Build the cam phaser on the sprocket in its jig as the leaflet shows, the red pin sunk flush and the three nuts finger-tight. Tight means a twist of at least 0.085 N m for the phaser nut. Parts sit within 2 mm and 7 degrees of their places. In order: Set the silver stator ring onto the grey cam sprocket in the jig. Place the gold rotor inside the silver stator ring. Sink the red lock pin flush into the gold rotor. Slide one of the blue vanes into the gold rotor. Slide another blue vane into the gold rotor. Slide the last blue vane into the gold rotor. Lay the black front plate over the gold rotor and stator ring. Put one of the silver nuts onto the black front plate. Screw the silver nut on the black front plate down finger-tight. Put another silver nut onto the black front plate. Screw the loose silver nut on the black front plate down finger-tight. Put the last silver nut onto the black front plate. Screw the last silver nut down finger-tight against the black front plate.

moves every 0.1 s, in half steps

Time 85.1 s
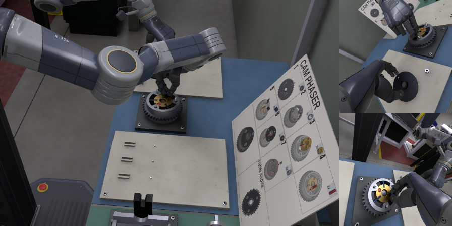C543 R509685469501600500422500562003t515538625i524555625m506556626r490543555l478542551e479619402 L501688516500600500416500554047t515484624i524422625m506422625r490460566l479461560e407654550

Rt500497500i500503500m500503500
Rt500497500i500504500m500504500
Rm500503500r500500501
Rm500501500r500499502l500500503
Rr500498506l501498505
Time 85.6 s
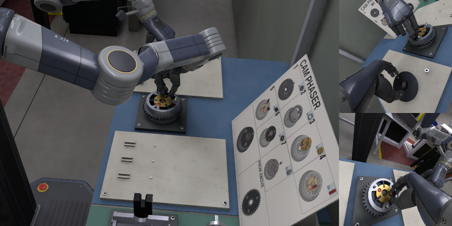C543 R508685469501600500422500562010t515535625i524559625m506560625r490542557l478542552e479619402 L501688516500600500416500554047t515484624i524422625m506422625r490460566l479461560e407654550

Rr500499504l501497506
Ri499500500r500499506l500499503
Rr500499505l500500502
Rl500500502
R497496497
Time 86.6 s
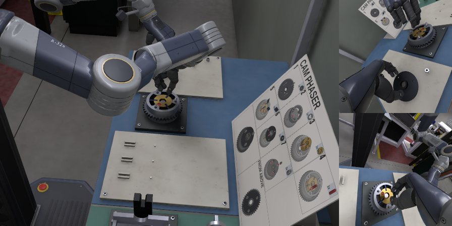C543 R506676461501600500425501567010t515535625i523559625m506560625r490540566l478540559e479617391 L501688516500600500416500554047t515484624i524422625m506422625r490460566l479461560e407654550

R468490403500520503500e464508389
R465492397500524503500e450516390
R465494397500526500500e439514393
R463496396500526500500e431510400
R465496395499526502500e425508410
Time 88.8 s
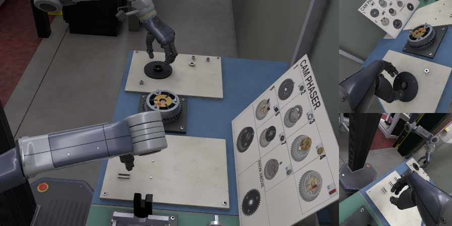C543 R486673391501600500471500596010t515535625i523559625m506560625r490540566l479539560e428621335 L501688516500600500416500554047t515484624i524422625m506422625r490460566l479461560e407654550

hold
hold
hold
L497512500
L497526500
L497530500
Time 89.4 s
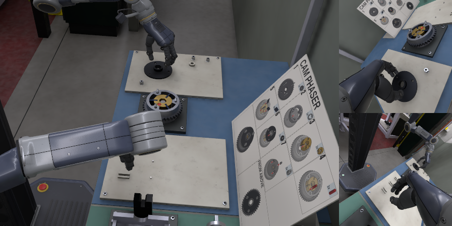C543 R486673391501600500471500596010t515535625i523559625m506560625r490540566l479539560e428621335 L501691516500600500416500554047t515484624i524422625m506422625r490460566l479461560e406654549

L496526499
L497520500
L497514500
L497506500
hold
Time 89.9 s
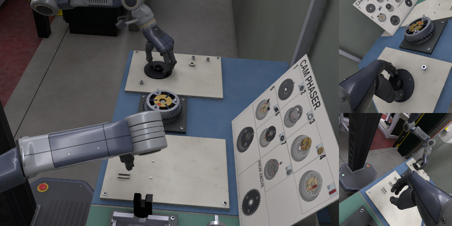C543 R486673391501600500471500596010t515535625i523559625m506560625r490540566l479539560e428621335 L501696515500600500416500554047t515484624i524422625m506422625r490460566l479461560e405655548

hold
Lt501495500i500504500m500504500
Lt501494500i500505500m500505500
Li500505500
Lt500495500i500505500m500505500
Lt500496500i500505500m500505500
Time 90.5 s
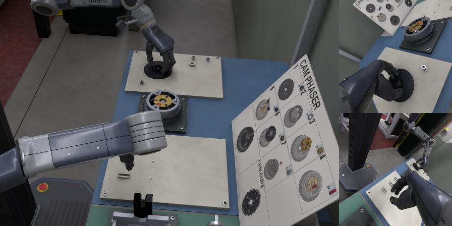C543 R486673391501600500471500596010t515535625i523559625m506560625r490540566l479539560e428621336 L501696515500600500416500554035t515479625i524429625m506429625r490460566l479461560e405655548

Lt500496500i500505500
Lt500495500i500505500m500505500
Lt500495500i500505500m500505500
Lt500494500i500505500
L499502502t500498500i500501500m501500500
Lt500491498i500504499m500503499r500500499l500500499
Lt501483495i499507497m500507497r500500497l500500497
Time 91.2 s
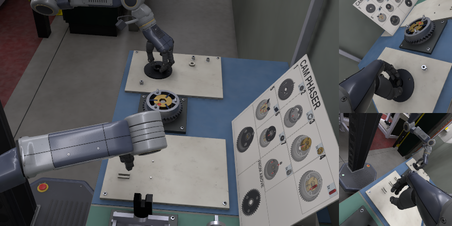C543 R486673391501600500471500596010t515535625i523559625m506560625r490540566l479539560e428621335 L501696515500600500416500554027t515476625i524435626m506434625r490460566l479461560e405655548

Lt502478493i499510497m499510496
Lr500500497
Lt501479494i498510497m500510497r500500497l501499498
Li498511497l501499498
Lr500500497l501499498
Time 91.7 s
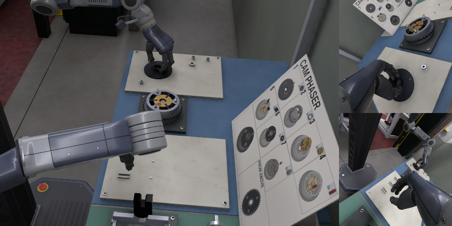C543 R486673391501600500471500596010t515535625i523559625m506560625r490540566l479539560e428621335 L501696516500600500416500554024t516474624i524436625m506435625r490460561l479460555e405655548

L500498500r500500497l500500498
L500488500
L497474500r500499497l500500498
L496460499
L497448495500498500500
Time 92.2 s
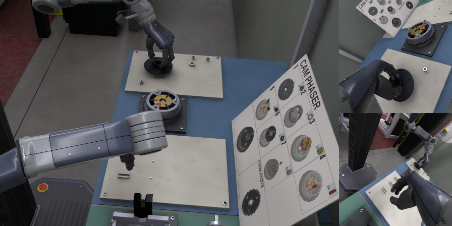C543 R486673391501600500471500596010t515535625i523559625m506560625r490540566l479539560e428621335 L501690515500600500416500554024t515474624i524436625m506435626r491459557l479459553e406654549

L499442483t503479494m499510496r499499499l500499498
L501440472500496500500
L501444453500494500500
L503452436500492500500r500498499
L503470420500492500500
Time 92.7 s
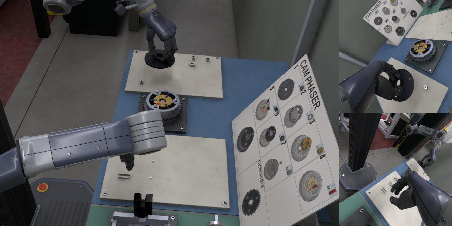C543 R486673391501600500471500596010t515535625i523559625m506560625r490540566l479539560e428621335 L502676503500600500413500549024t515474624i524436625m505435625r490457556l478458551e415654550

L503488412500492500500
L503498415500492500500
L503500420498492499500e546510471
L502500428498492499500e546506474
L501498435500494500500
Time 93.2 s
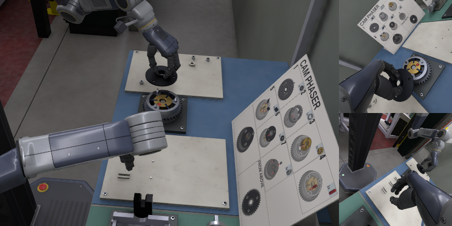C543 R486673391501600500471500596010t515535625i523559625m506560625r490540566l479539560e428621335 L504676480500600500409500542024t515474624i524436626m505435625r490457556l478458551e428658542

L502498440500496500500
L502498446500496497500
L500498452500496497500
L499500459
L499502467500498500500
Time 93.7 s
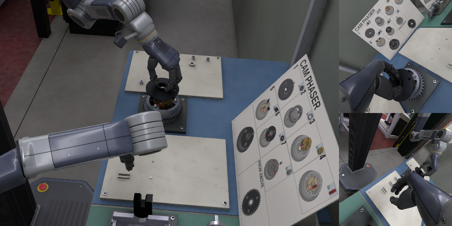C543 R486673391501600500471500596010t515535625i523559625m506560625r490540566l479539560e427621335 L505677466500600500408500540024t516474624i524436626m505435625r490457556l478458551e439658536

L500504473
L500508484
L498510496498500499500
L497506500
L497500503
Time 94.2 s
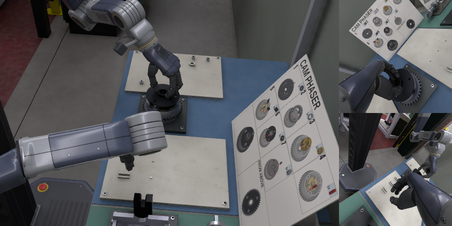C543 R486673391501600500471500596010t515535625i523559625m506560625r490540566l479539560e427621335 L505679463500600500408500539024t516474624i524436626m505435625r490457556l478458551e440658534

hold
hold
L499498502498502499500
hold
L497500503498502499500
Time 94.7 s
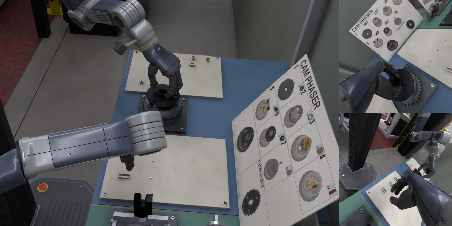C543 R486673391501600500471500596010t515535625i523559625m506560625r490540566l479539560e427621335 L505679463501600499408501540024t516474624i524436626m505435625r490457556l478458551e439659534

L497502503
L497502503
L499502502500498500500
L499502502500492500500
L496500502500488500500e501500496
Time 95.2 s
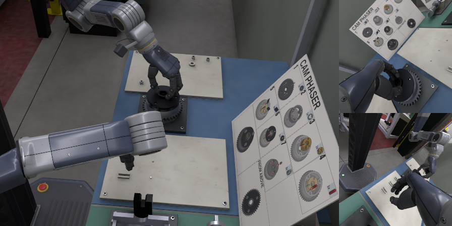C543 R486673391501600500471500596010t515535625i523559625m506560625r490540566l479539560e427621335 L505681463501600499407501537024t515474624i524436626m505435625r490457556l478458551e438659533

L496500502500496500500
L499500502500506500500t502480494m500510495
L499500502
hold
hold
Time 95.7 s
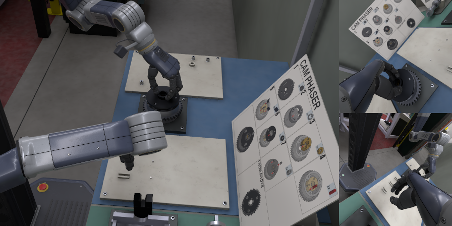C543 R486673391501600500471500596010t515535625i523559625m506560625r490540566l479539560e427621335 L505681463501600499407501538023t515474624i524436626m505435625r490457556l478458551e438659534

hold
L497504503
L497510503
L497510500
L497508500
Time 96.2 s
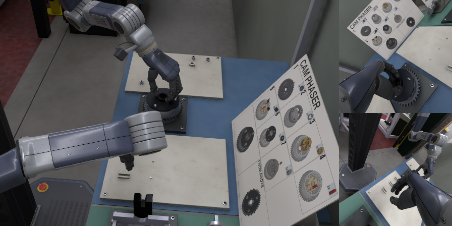C543 R486673391501600500471500596010t515535625i523559625m506560625r490540566l479539560e427621335 L505684463501600499407501538023t515474624i524436626m505435625r490457556l478458551e436660533

hold
hold
L497500503t501485496i498509497m501507497
Lt500495499i499503499m500503499
L499500502500502500500t500501500i500499500m500499500
Lt500502500i500498500m499498500
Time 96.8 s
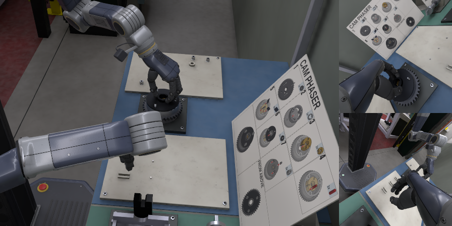C543 R486673391501600500471500596010t515535625i523559625m506560625r490540566l479539560e427621335 L505684463501600499408501538026t515475624i524435626m506434625r490457556l478458551e436660533

Lt500503500i500497500m500497500
Lt500504500i500496500m500496500
Lt500504500i500495500m500496500r500502504l500501504
Lm500496500r500501503l500501503
Lt499503500m501496501r500502507l501502506
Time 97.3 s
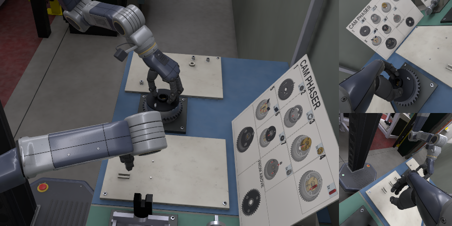C543 R486673391501600500471500596010t515535625i523559625m506560625r490540566l479539560e428621336 L505684463501600499408501539034t515479624i524429626m506431624r490458559l478459553e436660533

Lm501496501r500501504l500501503
L499498502t500496500i500505500m501502501r500501506l501501505
L499484502t500494500m500503501
L496468505
L486468525t500498500m500501500l500500501
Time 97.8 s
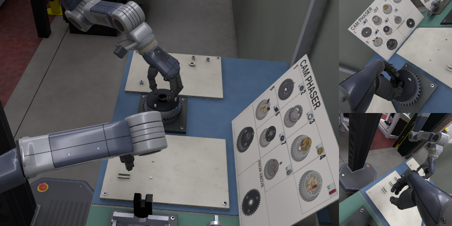C543 R486673391501600500471500596010t515535625i523559625m506560625r490540566l479539560e428621336 L505681463501600499408501539028t515475624i524433626m506432626r490459566l479461559e438659534

L476476546t500493499i499504499m500504499r500500499l500500499e470504519
L465490565t500499500i499501500m500502500r500501500l500500501e444504528
L460502576t500499500i500499500m500501500e435490552
L459508583502498501500m500498500r500500501l500500501e434474570
L457510585
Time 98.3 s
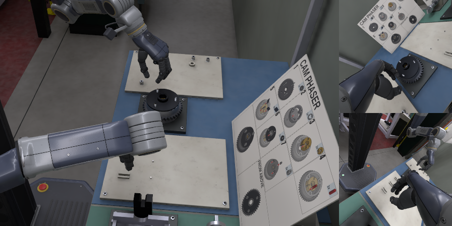C543 R486673391501600500471500596010t515535625i523559625m506560625r490540566l479539560e427621335 L496678481501600499407501538024t515473624i524433625m506434625r490460566l479461560e422657545

L460510576m500499500
L465512568e445450566
L473522549e466446563
L482534532e483450549
L491536516e499464534
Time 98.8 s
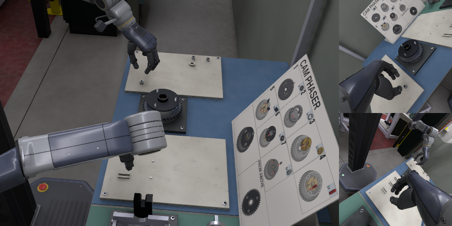C543 R486673391501600500471500596010t515535625i523559625m506560625r490540566l479539560e428621335 L487684496500600500407501538025t515473624i524433625m506433625r490460566l479461560e408644562

L496530505e511476521
L499518502e512486511
Le506496502
hold
hold
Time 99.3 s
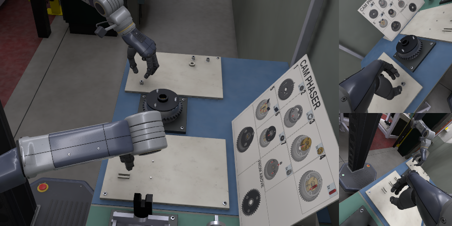C543 R486673391501600500471500596010t515535625i523559625m506560625r490540566l479539560e428621335 L487689497500600500407500538025t515473624i524433625m506433625r490460566l479461560e409641565

L498512499500504500500e515486510
L498528499500510500500e524474521
L497532500500512500500e520478517
L497526500500510500500
L497520500500508500500
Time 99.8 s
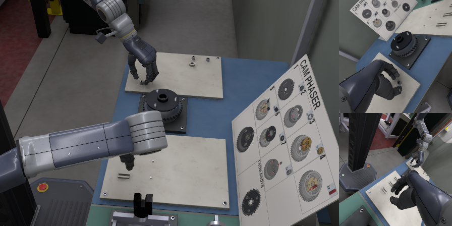C543 R486673391501600500471500596010t515535625i523559625m506560625r490540566l479539560e428621335 L487695497500600500411500546025t515473624i524433625m506433625r490460566l479461560e413636568

L497516500500506500500
L497508500
hold
hold
Lt500496500i500504500m500504500
Li500505500m500505500
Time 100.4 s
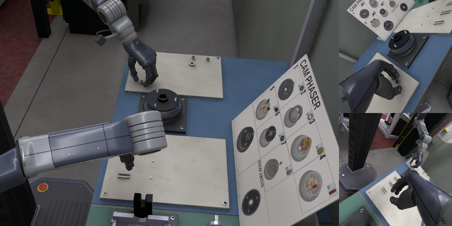C543 R486673391501600500471500596010t515535625i523559625m506560625r490540566l479539560e428621335 L487697497500600500412500547021t515471624i524435625m506435625r490460566l479461560e413636569

Lt500496500i500505500m500505500
Lt500496500i500505500m500505500
Li500505500m500505500
Lt500496500i500505500m500505500
Lt500496500i500506500m500506500
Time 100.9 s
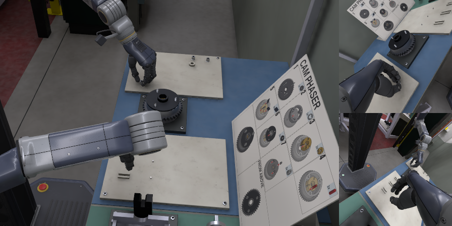C543 R486673391501600500471500596010t515535625i523559625m506560625r490540566l479539560e428621335 L487697497500600500412500547008t515466624i524442626m506443626r490460566l479461560e413636569

Lt500496500i500506500m500506500
Lt500498500i500506500m500506500
Lt500497499i499502499m500501499l500500499
Lt500492497i498503498m500502498r500500497l500500498
Li499502498l501500497
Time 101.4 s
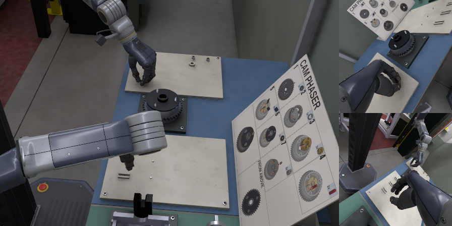C543 R486673391501600500471500596010t515535625i523559625m506560625r490540566l479539560e428621335 L487697497500600500412500547003t515464624i524445626m507446626r490460565l478461559e413636569

Lt501491497i499504498m499504498r500500497
Lt501493498i499505498r500500497l501499497
Lr500500497
Li499505499r500500497l500500498
Lr500500497l500500498
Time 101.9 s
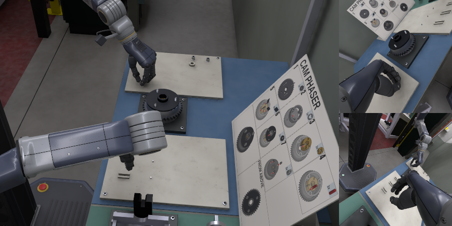C543 R486673391501600500471500596010t515535625i523559625m506560625r490540566l479539560e428621335 L487697497500600500412500547002t515463624i524446626m506446625r490460560l479460555e413636569

hold
L498486499
L498472499r499499499l500499499
L500462500500494500500
L501454498500488500500
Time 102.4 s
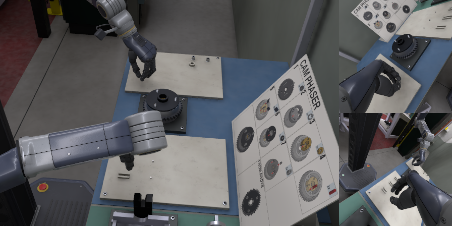C543 R486673391501600500471500596010t515535625i523559625m506560625r490540566l479539560e428621335 L487690496500600500410500544002t515463624i524446626m506446625r490459558l478459553e414635569

L509444487501476498500r500499499l500499499
L517440475501462498500
L527446463500452500500
L534454455500446500500
L534470452500448500500e563578377
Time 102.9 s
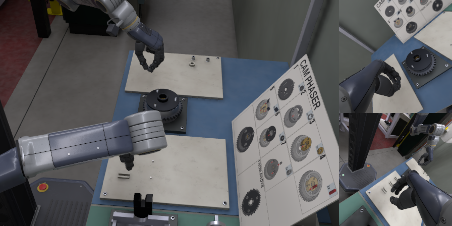C543 R486673391501600500471500596010t515535625i523559625m506560625r490540566l479539560e428621335 L495676487500600499400500505002t515463624i524446626m506446625r490458557l478458552e424652552

L530490457502454501500e545562379
L524500460502458501500
L524504460501458498500
L530504457501458498500
L534502455500458500500
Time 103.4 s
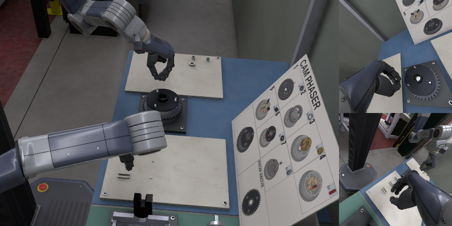C543 R486673391501600500471500596010t515535625i523559625m506560625r490540566l479539560e428621335 L503676476499600500407499464002t515463624i524446626m506446625r490458557l478458552e441660529

L535500454500460500500
L532500454500464497500
L527500457500472497500i498505498r500499500
L523500464498478499500
L518504473500486500500
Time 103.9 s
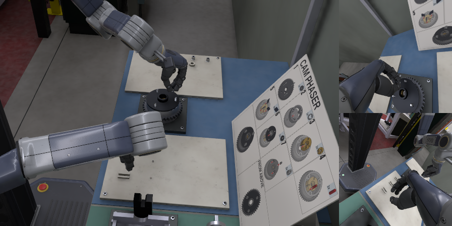C543 R486673391501600500471500596010t515535625i523559625m506560625r490540566l479539560e427621335 L512677464500600500421500439002t515463624i524446626m506447625r490458557l478458552e458654515

L514510481500494500500
L506514490
L500514497
L497510503
hold
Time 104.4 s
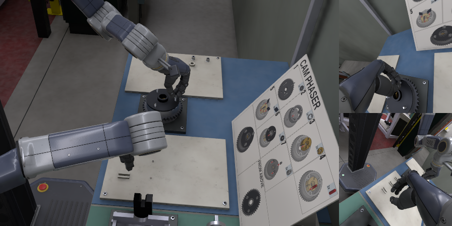C543 R486673391501600500471500596010t515535625i523559625m506560625r490540566l479539560e427621335 L514680462500600500422500438002t515463624i524446626m506447625r490458557l478458552e459653512

hold
L499498502
hold
L500500503
L502500504
L500500506
L499502504t500493498i499506498m501502499
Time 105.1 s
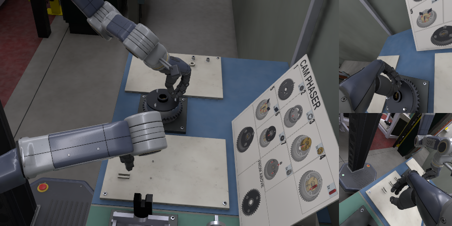C543 R486673391501600500471500596010t515535625i523559625m506560625r490540566l479539560e427621335 L515680463500600500422500438002t515463624i524446626m506447625r490458557l478458552e459653512

L499504502
L497506500
L496508502
L497510503
Le503498505
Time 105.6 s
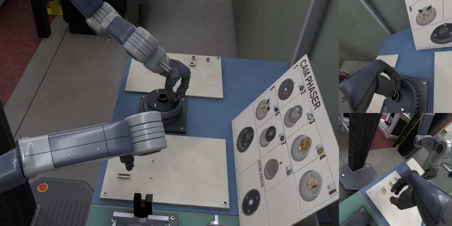C543 R486673391501600500471500596010t515535625i523559625m506560625r490540566l479539560e427621335 L514683463500600500422500438002t515463624i524447626m507446625r490458557l478458552e458654512

hold
hold
L499500502499546502500t501491498m499504499
L499500502499594502500t502486495i498508496m499507497e458516575
L497500503498608499500t502483494i498509496m499508497r500500499
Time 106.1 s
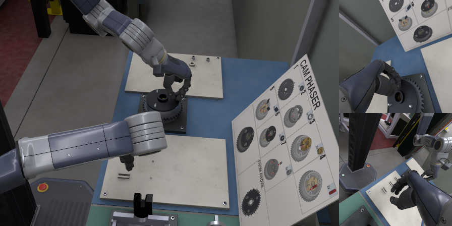C543 R486673391501600500471500596010t515535625i523559625m506560625r490540566l479539560e427621335 L514683463499600500402499478001t515463624i524447625m506447625r490458557l478458552e454655521

L497500503498610499500t502483494l500500499e457504579
L499500502500610500500t502483494r500499499
L499500502500608500500e498470572
L499500502497604500500
L497502503497600500500
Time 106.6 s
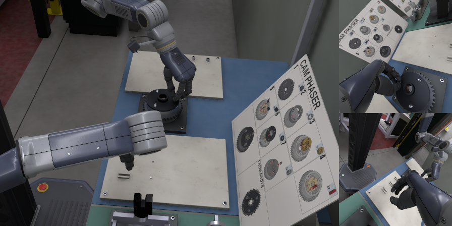C543 R486673391501600500471500596010t515535625i523559625m506560625r490540566l479539560e427621335 L514683463500600501431499572000t515462624i525448625m506448625r490457556l478458551e450650541

L497502503499600502500
L500502503499600502500
L500502503499602502500
L499502502500606500500
L499502502500608500500
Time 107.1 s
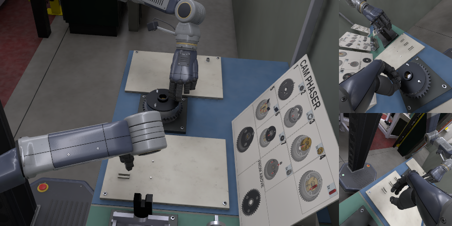C543 R486673391501600500471500596010t515535625i523559625m506560625r490540566l479539560e427621335 L515683463500600500522499598000t516462624i525447625m506448625r490457556l478458551e466636541

L499500502499608502500
L500500500499610502500e573442410
L499502502502610501500t500484494i496510496m500506497r500500499
L497500500501610498500
L497500500501610498500
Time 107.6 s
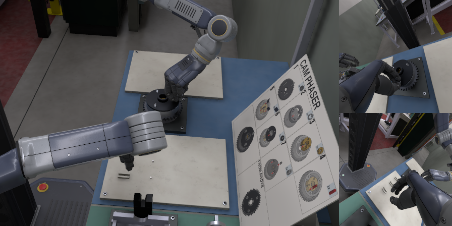C543 R486673391501600500471500596010t515535625i523559625m506560625r490540566l479539560e427621335 L515683463500600499595500530000t516462624i524446626m506448625r490457556l478458551e483623518

L497500500502610501500e521456391
L497500500503610500500t500485495m500505498
L497494500503580500500t500493498i499505498m500502499
L497488503502536501500t500501500i500500499m500499500
L497486503t500502500i500499500m500499500
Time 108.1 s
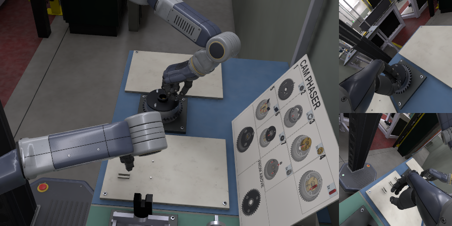C543 R486673391501600500471500596010t515535625i523559625m506560625r490540566l479539560e427621335 L515682462499600499593501463003t516463624i524444626m505446626r490457556l478458551e486616500

L497488503501500498500t500503500i500498500m500498500
Lt500504500i500496500m500497500
Li500494500m500493500r500502502l500501502
Li500496500r500501504l501502503
Lt499501500m501496500r500503505l501502505
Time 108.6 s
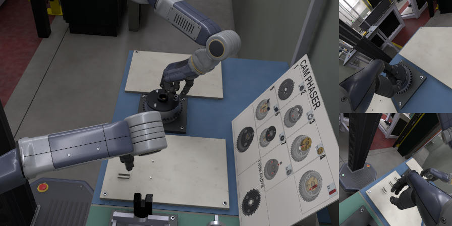C543 R486673391501600500471500596010t515535625i523559625m506560625r490540566l479539560e427621335 L515681462500600500593500464013t516467624i524439626m506440625r490458559l478460553e487615501

L496500502500468500500r500501506l501501503
L496500502500422500500e497514543
L498500506500396500500r500500504l500500502
L496500507500392500500
L496498505500392500500r500500502e470542601
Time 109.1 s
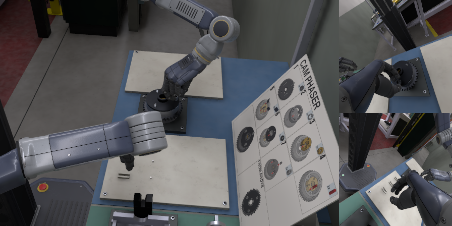C543 R486673391501600500471500596010t515535625i523559625m506560625r490540566l479539560e427621335 L515681463500600501591500542013t515467624i524439626m506439626r490460565l478461557e484621515

L496498502498390499500l500500502
L496498502498390499500e443552599
L495498503498390499500
L495500503500390500500l501500501e428548576
L496500502500392500500
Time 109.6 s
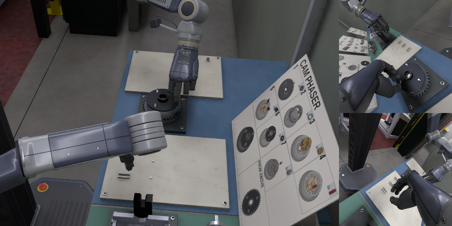C543 R486673391501600500471500596010t515535625i523559625m506560625r490540566l479539560e427621335 L515681463500600502508499600013t515467624i524439626m506439626r490460566l479461559e468634541

L497500500498396499500
L496500499498402499500
L496498499500406500500
L496498499500406500500
L497500500500404500500
